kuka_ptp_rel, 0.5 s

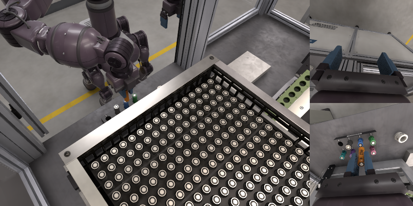R joints 83 65 -57 84 -96 91 -144, 741 -313 137, 0 1 -100, 0 100 1, 17. L joints 71 52 -50 127 74 -103 83, 516 120 109, 0 0 -100, 0 100 0, 94. Torso joints 158. Camera 1160 -542 744, -43 37 -82, 64 77 2

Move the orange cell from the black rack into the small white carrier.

R: PTP_REL {A1 4.73, A2 -10.89, A3 -2.11, A4 -1.50, A5 -2.23, A6 1.81, A7 9.46}
R: GRIP(0.4)
